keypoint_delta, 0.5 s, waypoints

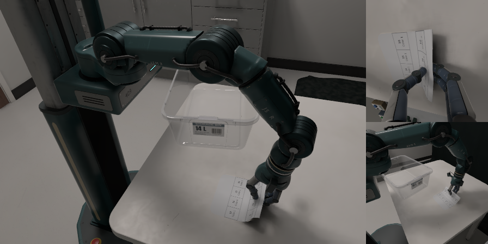R 155 598 419, -21 97 8, 90 22 -36, 0, tips 0 -8 122, 10 7 123, -10 7 123. Camera 1366, -4 63 78, 100 7 0

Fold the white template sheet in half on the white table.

R496506501521506491514502494t500499500i500500500m500501500
